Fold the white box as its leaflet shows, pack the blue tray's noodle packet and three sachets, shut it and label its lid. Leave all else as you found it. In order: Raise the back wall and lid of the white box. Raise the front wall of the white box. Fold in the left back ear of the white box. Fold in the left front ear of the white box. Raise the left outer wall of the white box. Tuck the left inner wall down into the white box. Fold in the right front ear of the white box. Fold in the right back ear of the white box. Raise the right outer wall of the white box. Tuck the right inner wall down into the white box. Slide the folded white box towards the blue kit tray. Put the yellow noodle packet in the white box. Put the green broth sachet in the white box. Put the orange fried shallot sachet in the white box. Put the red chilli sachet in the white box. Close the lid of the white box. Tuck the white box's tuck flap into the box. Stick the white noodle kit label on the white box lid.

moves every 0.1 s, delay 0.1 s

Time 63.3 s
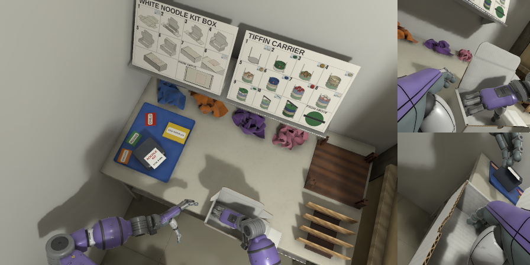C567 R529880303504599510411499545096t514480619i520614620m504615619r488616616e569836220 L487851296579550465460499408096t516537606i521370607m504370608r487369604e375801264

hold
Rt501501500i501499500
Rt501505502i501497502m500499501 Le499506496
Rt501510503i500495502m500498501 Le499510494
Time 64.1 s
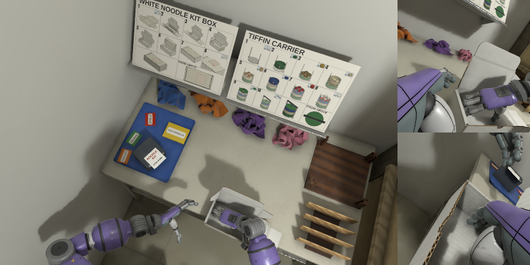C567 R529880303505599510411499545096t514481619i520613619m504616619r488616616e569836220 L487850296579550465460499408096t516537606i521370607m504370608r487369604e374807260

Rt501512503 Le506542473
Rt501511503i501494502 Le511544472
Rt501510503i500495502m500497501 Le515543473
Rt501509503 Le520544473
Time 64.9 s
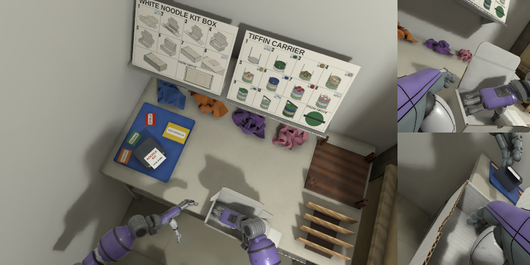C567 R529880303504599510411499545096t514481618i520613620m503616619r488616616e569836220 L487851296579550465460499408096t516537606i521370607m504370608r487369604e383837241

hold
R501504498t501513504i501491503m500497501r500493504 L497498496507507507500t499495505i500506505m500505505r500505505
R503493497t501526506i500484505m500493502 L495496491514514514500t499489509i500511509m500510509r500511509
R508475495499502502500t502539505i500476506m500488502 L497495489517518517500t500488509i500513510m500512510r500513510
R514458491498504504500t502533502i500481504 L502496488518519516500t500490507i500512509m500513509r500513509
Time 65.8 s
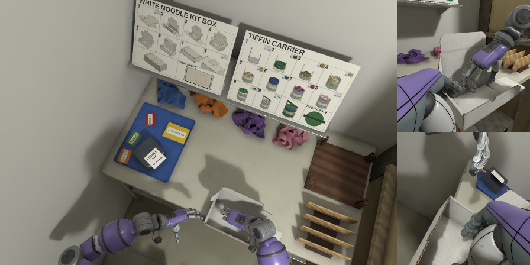C567 R534867300502600507413498549063t516519625i521590627m504603623r488608621e575832218 L486849290553577464435509424096t515521618i521390622m504390624r487389620e380826253

Rt500514503i500492502m500491503 Lt500493504m500503500
Rt501534503i499481504m500488502 Lt500492504m500503501r500504501
R500501500t500495499i500502500m500498501r500496500
R500500499t500479495i500512496m500507499r500501500 L500501500500501501500i500501500m500501500
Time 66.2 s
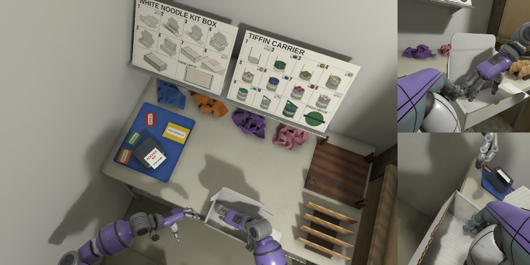C567 R533870301502600508412498548076t515507627i521595627m504601626r488608621e574834218 L485850291556574464439508422096t515515622i521396625m504396625r487395622e379827251

R504494495499503500500r500501500 L504500498504504503500t500490502i500506501m500504500
R509487489497508501500m500505499 L508498495508508505500t501500500i499500500m500499500
R511483486496510502500 L510498493509511507500t500501500i500498499m500499500
R512483486495509502500 L510498494509512508500t500504499
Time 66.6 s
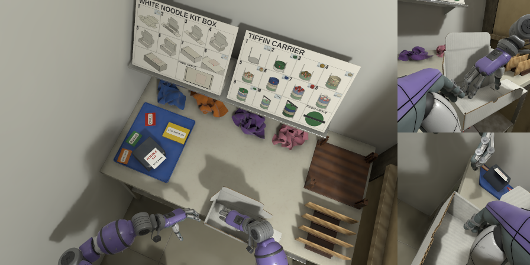C567 R534867298502600506415499553096t515488623i521603625m504607625r488608621e576833216 L487850290551579465433510426092t515506624i521400626m504398625r487396622e380826255

R511483487496509501500 L509498494509511507500
R511483486496510501500 L509498494510511507500
R512483486495510502500 L510499493510511507500
R513483485495510502500 L511499492510512507500
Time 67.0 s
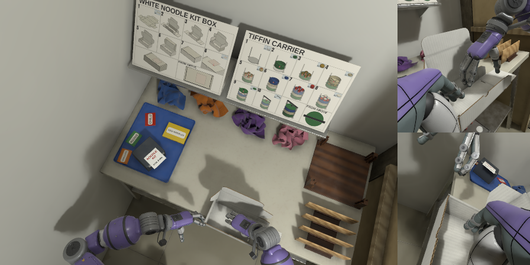C567 R539861293501600501422500563096t515487622i521603625m504607625r488608621e581831211 L490849288537587468422511438096t515510624i521401626m504396625r487396622e385824264

R518486477495516501500 L514498491512515509500
R526489467495524501500 L519497490515519511500
R530491462495528501500 L529501494518521510500
R530492463495527500500 L538505501521522507500
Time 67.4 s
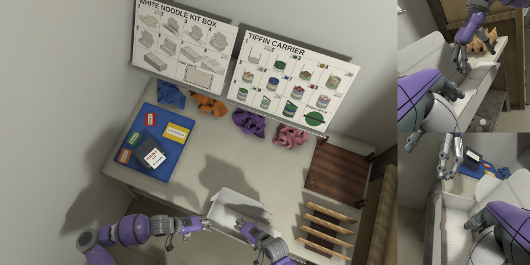C567 R547853282498600493442504582096t515487622i521603625m504607625r488608621e587829201 L496849284516597480408508462096t515510623i521401626m504396625r487396622e396828273

R519496477496517500500 L542508505521522505500
R506499492 L542509506521522505500
R500500500 L540511512518521504500
L539515518515521503500
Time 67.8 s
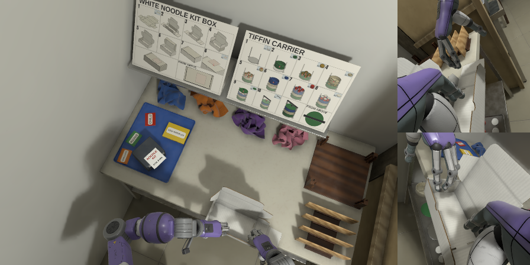C567 R556851271495599489466508594096t515487622i521603625m504607625r488608621e592827189 L511852286505600505400505493096t515510623i521401626m504396625r487396622e419834283

L532525523509518501500
L525536528503514499500
L514545523500509499500
L506551516500505499500
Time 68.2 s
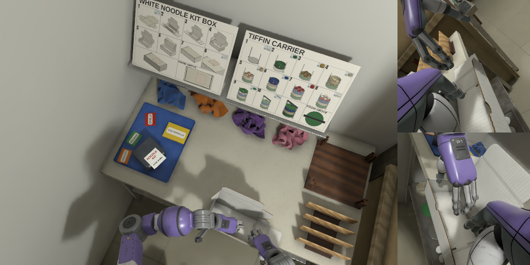C567 R556851271495599489465509593096t515487622i521603625m504607625r488608621e592827190 L526860296505597522403499523096t515510623i521401626m504396625r487396622e432835286

L498537511500504499500
L492517510500505499500
L490506511500506499500
L490503511499506500500
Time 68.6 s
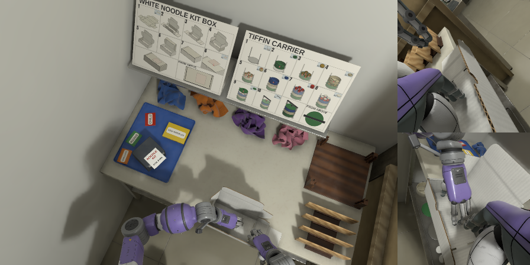C567 R556851271495599489465509593096t515487622i521603625m504607625r488608621e592827190 L528877303507597522406500533096t515510623i521401626m504396625r487396622e432837284

L485502511500504500500
L479501510500501500500
L475501510
L474500510i500495498
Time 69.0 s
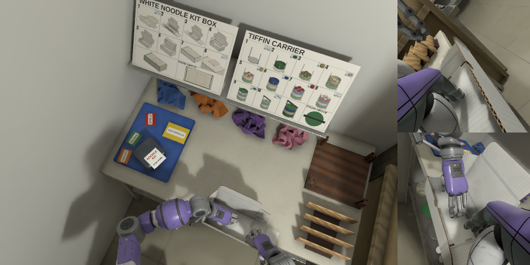C567 R556851271495599489465509593096t515487622i521603625m504607625r488608621e592827190 L521878308509597521408500539096t515510624i521401626m504396625r487396622e427836285

L475500510i500494498
R501500500499501500500 L476501510
R503499505494507504500 L476500510i500495499
R506497512488514508500 L477501509i500497499
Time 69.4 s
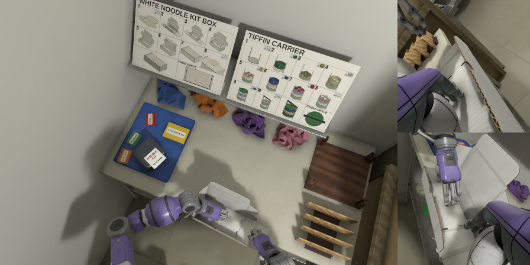C567 R556851271495599488466509594096t515487622i521603625m504607625r488608621e592827190 L510878312509597521408500539096t515510624i521399626m504396625r487396622e418833284

R508496516485517509500 L485504504500498500500
R509498518485517509500 L496508498500496500500
R512506525487515508500 L500511494500496500500
R515515534488512507500 L501514493499496501500i501501500
